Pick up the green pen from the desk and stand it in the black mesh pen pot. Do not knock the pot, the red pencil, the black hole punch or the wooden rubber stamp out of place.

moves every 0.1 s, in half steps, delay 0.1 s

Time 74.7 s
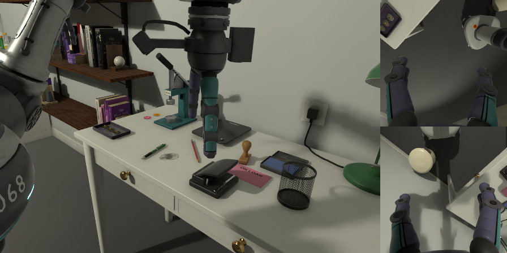C522 R505525316500600500493500600083t500450596i508549597m492549597e467487276 L422515425500600500507500400083t500550596i508451597m492451597e448483377

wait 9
L500500500500502500500
L507504504500508500500t500496500i500504500m500504500
L514508508500518500500t500493500i500507500m500507500
L522514511500528500500t500490497i500510497m500510497
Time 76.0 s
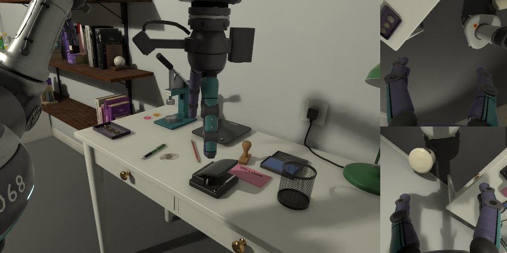C522 R505525316500600500493500600083t500450596i508549597m492549597e467487276 L423516425500600500503500400083t500548596i508453597m492453597e448483377

L527518514500534500500t500489493i500511493m500511493
L530522516500536500500t500490492i500511491m500511491
L530526516500538500500t500491491i500511490m500511490
L533530515500538500500t500491493i500510493m500510493
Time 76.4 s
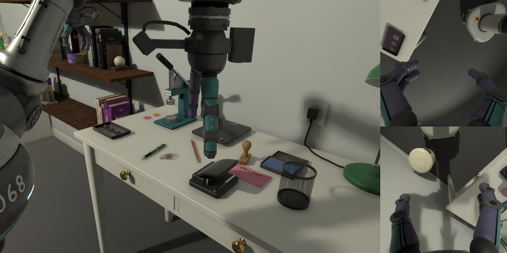C522 R505525316500600500493500600083t500450596i508549597m492549597e467487276 L429520429500600500478500403056t500535590i508467590m492467590e449484377

L535534516500538500500t500490495i500510496m500510496
L535536519500538500500t500492498i500510499m500510499e513510510
L534538520501538498500t500491499i500505499m500505499e511512513
L533540519501538498500t500496500i500501500m500501500e508512514
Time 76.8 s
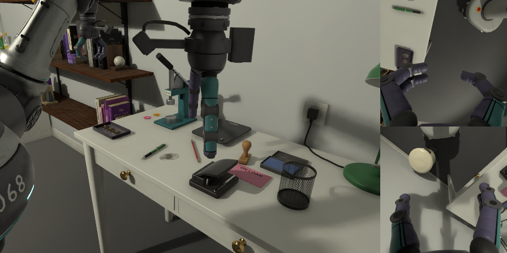C522 R505525316500600500493500600083t500450596i508549597m492549597e467487276 L436528432499600500451500413034t500524584i508479585m492479585e451485379

L534540518500538500500t500493498i500502498m500502498
L534542518500540500500t500503500i500502500m500502500
L533544519500540500500t500500501
L533544519500538500500t500499500i500502500m500502500
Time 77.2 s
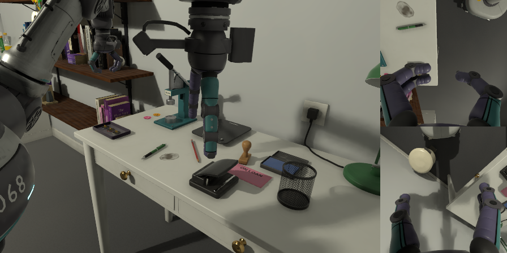C522 R505525316500600500493500600083t500450596i508549597m492549597e467487276 L443537437500600500427500431028t500520583i508481584m492481584e452488382

L532546517500538500500t500490496i500508497m500508497
L532548517500538500500t500499500i500501500m500501500
L530550516500538500500t500501501i500499501m500499501
L530550516500538500500
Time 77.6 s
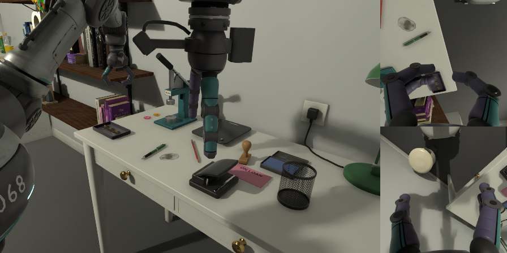C522 R505525316500600500493500600083t500450596i508549597m492549597e467487276 L451547441500600500411500455020t500516583i508485583m492485583e453491386

L529552515501538498500
L529552515501538498500
L527552516500540500500e509530524
L526554515500540500500
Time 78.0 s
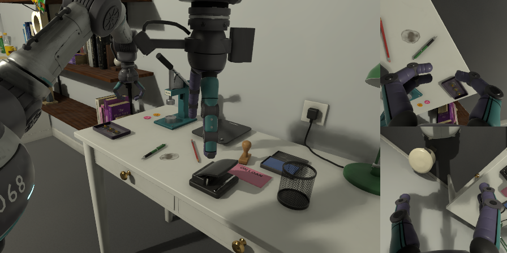C522 R505525316500600500493500600083t500450596i508549597m492549597e467487276 L457559444500600500402500482025t500519584i508482585m492482585e454496391

L524556514500538500500
L522554513500538500500
L521552512500538500500
L517552510500538500500
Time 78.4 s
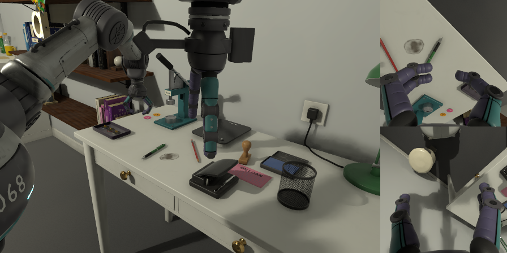C522 R505525316500600500493500600083t500450596i508549597m492549597e467487276 L462571447500600500401500512026t500519584i508482585m492482585e455503397

L515552509500538500500
L514548508501536498500
L509544508501534498500
L507536504500528500500
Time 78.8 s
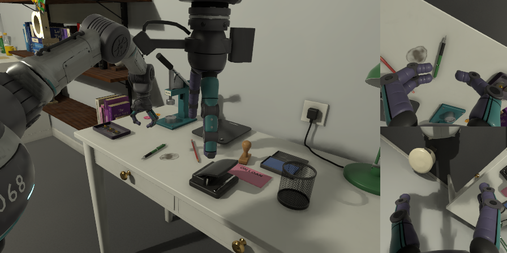C522 R505525316500600500493500600083t500450596i508549597m492549597e467487276 L466582449500600500408500539026t500519584i508482585m492482585e455511402

L505526503500522500500
L503514502
hold
L500500500500500500500
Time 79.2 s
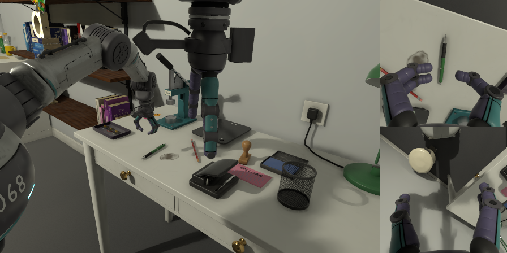C522 R505525316500600500493500600083t500450596i508549597m492549597e467487276 L467587450500600500414500550026t500519584i508482585m492482585e454515404

hold
L500502500
L500518500
L500536500
L498552499500502500500
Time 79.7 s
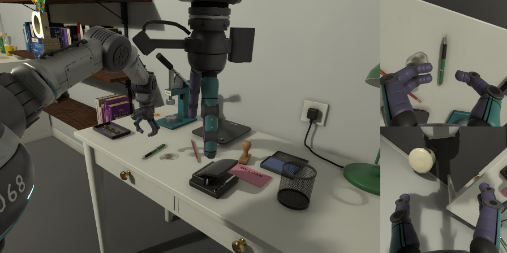C522 R505525316500600500493500600083t500450596i508549597m492549597e467487276 L467590450500600500414500550026t500519584i508482585m492482585e455517404

L498558499
L500558500
L500554500
L500544500500502500500
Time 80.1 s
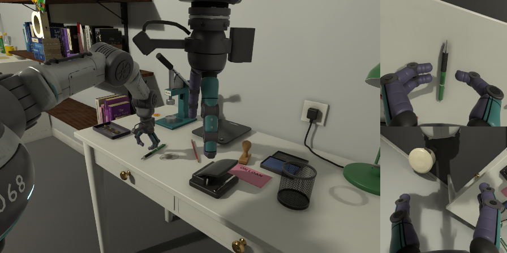C522 R505525316500600500493500600083t500450596i508549597m492549597e467487276 L467602450500600500414500551026t500519584i508482585m492482585e455525407

L500536500
L502526501
L502516501
L501506498
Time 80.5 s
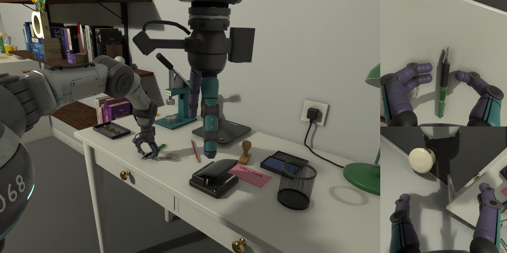C522 R505525316500600500493500600083t500450596i508549597m492549597e467487276 L467609450500600500415500552026t500519584i508482585m492482585e455533408

L498502499
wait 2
Lt500498500i500502500m500502500
L502500501t500494500i500505500m500505500
hold
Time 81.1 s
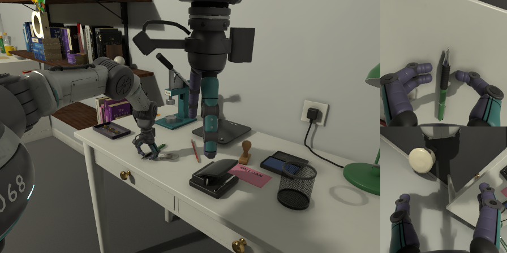C522 R505525316500600500493500600083t500450596i508549597m492549597e467487276 L467610450500600500415500552025t500519584i508482585m492482585e454534408

Li500505500m500505500
Li500505500m500505500
Lt500498500i500505500m500505500
Lt500498500i500505500m500505500
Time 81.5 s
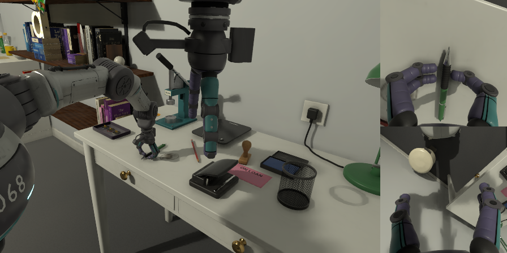C522 R505525316500600500493500600083t500450596i508549597m492549597e467487276 L467610451500600500415500552014t500513584i508488585m492488585e454534408

Lt500497500i500505500m500505500
Lt500496500i500505500m500505500
Lt500496500i500505500m500505500
Lt500500499i500501499m500501499
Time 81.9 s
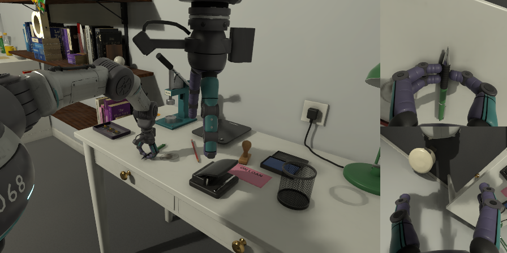C522 R505525316500600500493500600083t500450596i508549597m492549597e467487276 L467610451500600500415500552007t500511585i508493585m492493585e454534408

Lt500497498i500502498m500502498
Lt500495495i500504496m500504496
Lt500494496
L500496500t500494496i500505497m500505497
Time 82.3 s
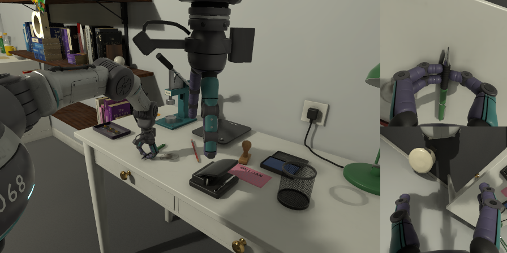C522 R505525316500600500493500600083t500450596i508549597m492549597e467487276 L467610451500600500415500552006t500510583i508494584m492494584e454534408

L501484498t500494497i500505498m500505498
L506468494498496499500e509472493
L514460485493490496500e510464492
L523454477487482490500e504460493
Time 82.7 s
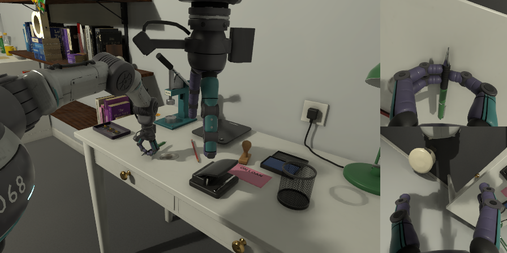C522 R505525316500600500493500600083t500450596i508549597m492549597e467487276 L468607450500600500414500551005t500510583i508494584m492494584e455531407

L531450467482476487500
L538446460479474485500
L543444456479472485500
L545446455478472487500
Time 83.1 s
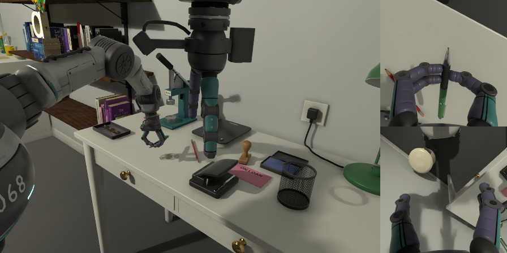C522 R505525316500600500493500600083t500450596i508549597m492549597e467487276 L476595442512598487407516533005t500510583i508494584m492494585e456521405

L550450455478472487500
L553454457479472485500
L559452456479472485500
L563452454477472484500
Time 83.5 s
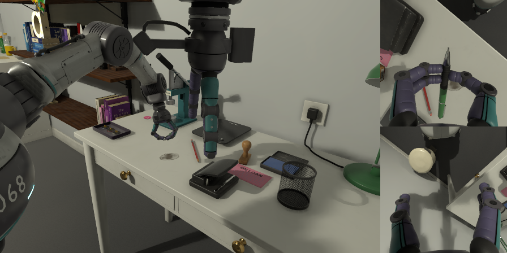C522 R505525316500600500493500600083t500450596i508549597m492549597e467487276 L487584432526593475405529509005t500510583i508494585m492494585e456513402

L565454453477472484500
L566458456479472485500
L569460455479472485500
L572462457479470485500e515486479
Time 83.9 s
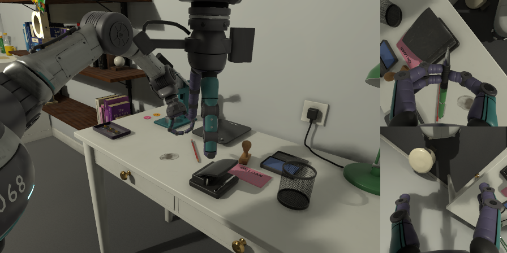C522 R505525316500600500493500600083t500450596i508549597m492549597e467487276 L501574422543584467409539483005t500510583i508494585m492494585e457508398

L573466460479470485500
L574466462479472485500t500495498m500506496
L573468464479472485500
L572470466479472485500
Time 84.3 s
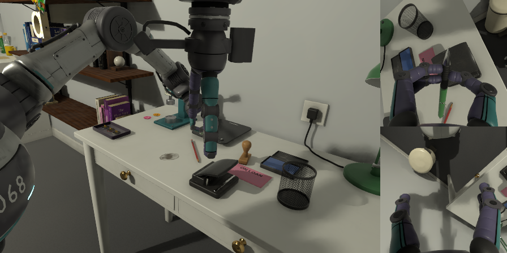C522 R505525316500600500493500600083t500450596i508549597m492549597e467487276 L518567413559573466421544458005t500510584i508494585m492494585e460505394

L570472465477472484500
L567474466477472484500
L567476470479472485500
L566476474479472485500
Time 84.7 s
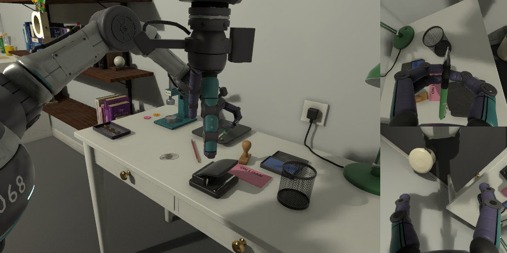C522 R505525316500600500493500600083t500450596i508549597m492549597e467487276 L533561405573560468437542435005t500511584i508494584m492495584e463506392

L564476475479472485500e521510485
L563478477479472485500m500504498e522510483
L562482479479472485500
L561484480479470485500
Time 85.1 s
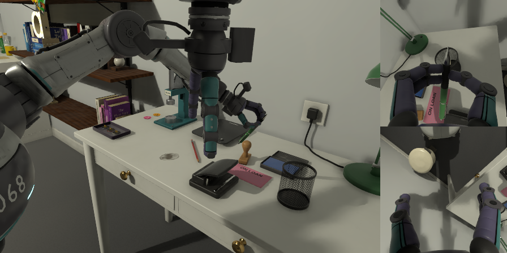C522 R505525316500600500493500600083t500450596i508549597m492549597e467487276 L547556400585547476457536417005t500511584i508494584m492495584e468508389

L558488485479470485500
L557490487479472485500
L555490491479472485500
L551490493479472485500
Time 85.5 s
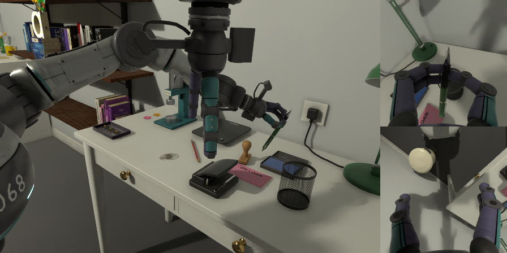C522 R505525316500600500493500600083t500450596i508549597m492549597e467487276 L559554397592536488477526406005t500511584i508494584m492494584e472514387

L545492494479472485500
L543494495479472485500
L537496496480474486500
L531498500484476488500
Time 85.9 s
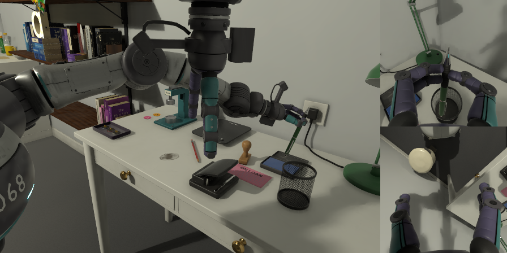C522 R505525316500600500493500600083t500450596i508549597m492549597e467487276 L570552396597524505502510401005t500510584i508495584m492494584e478522382

L522500502487480490500
L513500501490486494500t500493496i500505497m500505497
L506498501493494496500
hold
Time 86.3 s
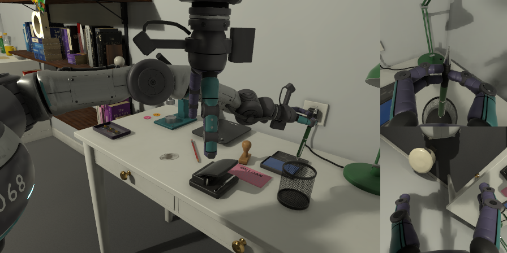C522 R505525316500600500493500600083t500450596i508549597m492549597e467487276 L575552396597519515515500401005t500510584i508495584m492494584e482528376

hold
L500500500
hold
hold
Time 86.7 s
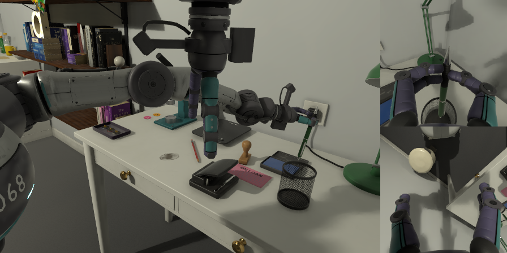C522 R505525316500600500493500600083t500450596i508549597m492549597e467487276 L575552396597518515515500401005t500510584i508495584m492494584e482529376

hold
R498506499e500510500 L498506499e501506498
R498520499e500522500 L498520499e501520498
R500534500e500536500 L500534500e501534498
R500546500e500540500 L500546500e501546498
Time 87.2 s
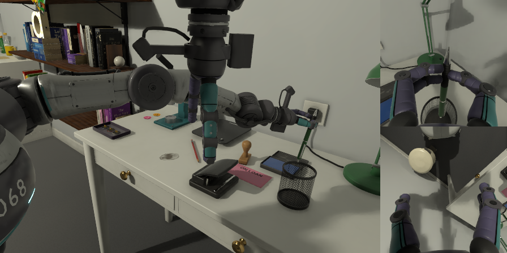C522 R505528316500600500493500600083t500450596i508549597m492549597e467489276 L575554396597518515515500401005t500510584i508494584m492494584e482531376

R500552500e501542498 L500552500e501550498
R500546500e501540498 L500546500e500544500
R498540499e500538500 L500538500e500540500
R498538499e498540499 L500536500e500538500
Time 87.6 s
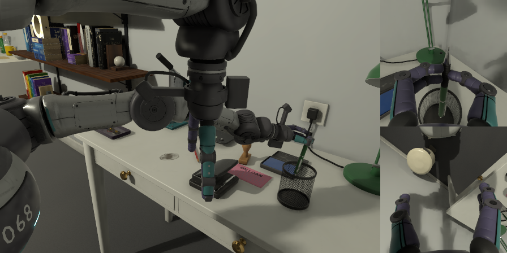C522 R505538316500600500493500600083t500450596i508549597m492549597e467498276 L575565396597518515515500401005t500510584i508494584m492494584e482541375

R500540500e500542500 L498540499e500540500
R500542500e500542500 L498542499e500540500
R500540500e500542500 L500538500e500540500
R498538499e500542500 L500538500e500540500
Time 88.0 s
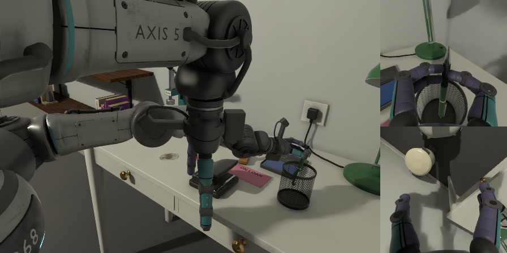C522 R505547316500600500493500600083t500450596i508549597m492549597e467507276 L575574396597518515515500401005t500510584i508494584m492494584e482550375

R498536499e499542502 L500536500e499538502
R500526500e499540502 L500526500e499530502
R500512500e499524502 L500512500e499516502
hold
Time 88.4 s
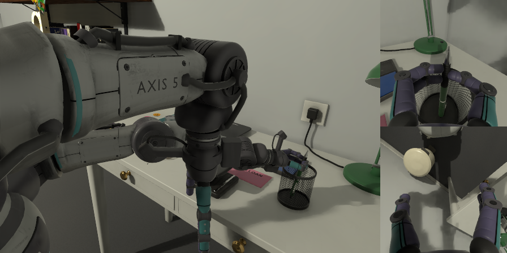C522 R505555316500600500493500600083t500450596i508549597m492549597e467516276 L575581396597518515515500401005t500510584i508494584m492494584e482558376

hold
hold
hold
L498500499t500494496i500504498m500504498
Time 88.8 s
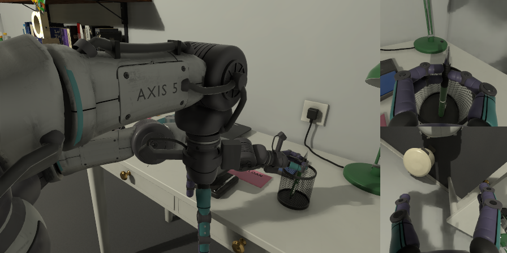C522 R505555316500600500493500600083t500450596i508549597m492549597e467517276 L575581396597518515515500401005t500510584i508494584m492494584e482559376

L496500500t500497498i500502499m500502499
Lt500501500i500499500m500499500
hold
L493496496t500501500i500499500m500499500
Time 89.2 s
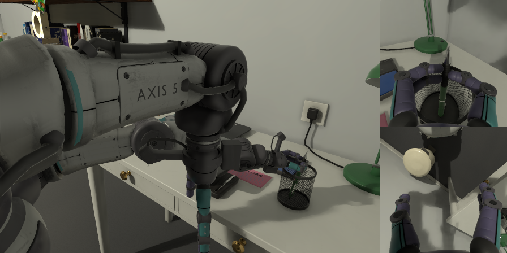C522 R505555316500600500493500600083t500450596i508549597m492549597e467517276 L574581396597518515515500401005t500511584i508494585m492494585e482557376

L484488495t500503500i500495500m500495500
L473478495t500506500i500491500m500492500
L463470492t500509500i500489500m500489500
L455456489t500506500
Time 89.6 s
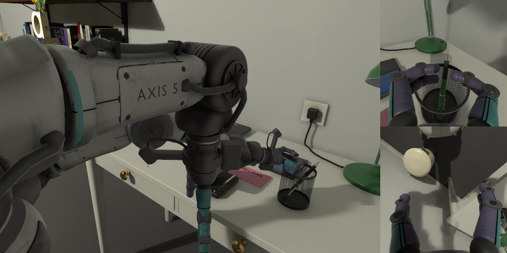C522 R505555316500600500493500600083t500450596i508549597m492549597e467517276 L570578395597518515515500401015t500515584i508489585m492489585e480550375

L452446490
L456442492
L464444495
L474454496
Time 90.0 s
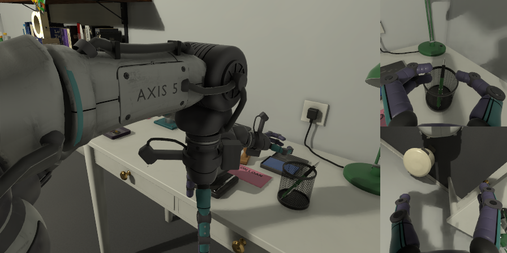C522 R505555316500600500493500600083t500450596i508549597m492549597e467517276 L560567393597518515515500401026t500519584i508482585m492482585e473533374

L483466497
L492482498
L497494498
hold
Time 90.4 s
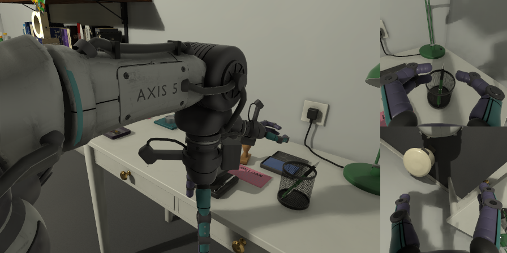C522 R505555316500600500493500600083t500450596i508549597m492549597e467517276 L557561393597518515515500401026t500519584i508482585m492482585e469527373

hold
hold
hold
hold
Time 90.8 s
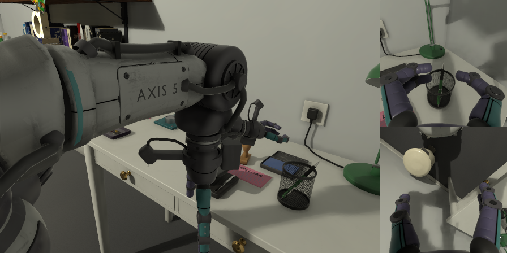C522 R505555316500600500493500600083t500450596i508549597m492549597e467517276 L557561393597518515515500401026t500519584i508482585m492482585e469526373

hold
hold
hold
hold
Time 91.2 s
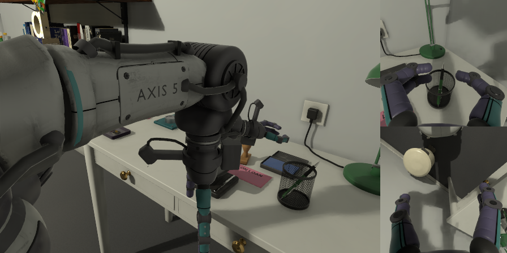C522 R505555316500600500493500600083t500450596i508549597m492549597e467517276 L557561393597518515515500401026t500519584i508482585m492482585e469527373

done
